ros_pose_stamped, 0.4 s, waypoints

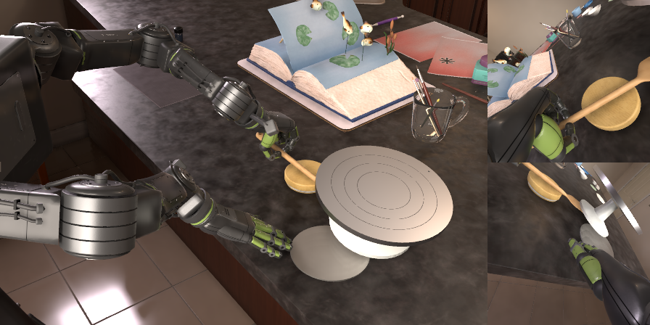R 463 93 -14, 2 0 -100, 92 40 2, 29, tips 55 104 74, 27 143 98, 5 153 102, -18 147 95, -39 121 88. L 515 386 30, 8 9 -99, -66 -74 -12, 0, tips 19 -36 105, 19 -55 106, 7 -45 62, -10 -43 56, -22 -41 51. Camera 644 -732 794, -16 81 -57, 98 18 -1
right_pose: {position: {x: 0.4627, y: 0.0929, z: -0.0137}, orientation: {x: 0.549, y: 0.836, z: 0.007, w: 0.009}}
right_gripper: {position: 0.0288}
right_thumb: {thumb_x: 0.0554, thumb_y: 0.1041, thumb_z: 0.0744}
right_index: {index_x: 0.0269, index_y: 0.1430, index_z: 0.0979}
right_middle: {middle_x: 0.0052, middle_y: 0.1527, middle_z: 0.1022}
right_ring: {ring_x: -0.0177, ring_y: 0.1473, ring_z: 0.0949}
right_little: {little_x: -0.0394, little_y: 0.1207, little_z: 0.0881}
left_pose: {position: {x: 0.5150, y: 0.3859, z: 0.0299}, orientation: {x: -0.932, y: 0.357, z: -0.019, w: 0.057}}
left_gripper: {position: 0.0000}
left_thumb: {thumb_x: 0.0186, thumb_y: -0.0356, thumb_z: 0.1052}
left_index: {index_x: 0.0188, index_y: -0.0555, index_z: 0.1063}
left_middle: {middle_x: 0.0068, middle_y: -0.0448, middle_z: 0.0625}
left_ring: {ring_x: -0.0104, ring_y: -0.0432, ring_z: 0.0558}
left_little: {little_x: -0.0218, little_y: -0.0414, little_z: 0.0511}

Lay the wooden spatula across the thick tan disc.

right_pose: {position: {x: 0.4532, y: 0.0790, z: 0.0023}, orientation: {x: 0.550, y: 0.835, z: 0.001, w: 0.005}}
right_gripper: {position: 0.0264}
right_thumb: {thumb_x: 0.0552, thumb_y: 0.1042, thumb_z: 0.0743}
right_index: {index_x: 0.0268, index_y: 0.1430, index_z: 0.0970}
right_middle: {middle_x: 0.0027, middle_y: 0.1512, middle_z: 0.1043}
right_ring: {ring_x: -0.0176, ring_y: 0.1475, ring_z: 0.0949}
right_little: {little_x: -0.0397, little_y: 0.1223, little_z: 0.0854}
left_pose: {position: {x: 0.5146, y: 0.3872, z: 0.0345}, orientation: {x: -0.931, y: 0.357, z: 0.025, w: 0.075}}
left_thumb: {thumb_x: 0.0216, thumb_y: -0.0559, thumb_z: 0.0942}
left_index: {index_x: 0.0242, index_y: -0.0358, index_z: 0.0912}
left_middle: {middle_x: 0.0068, middle_y: -0.0448, middle_z: 0.0624}
left_ring: {ring_x: -0.0102, ring_y: -0.0427, ring_z: 0.0559}
left_little: {little_x: -0.0210, little_y: -0.0407, little_z: 0.0517}
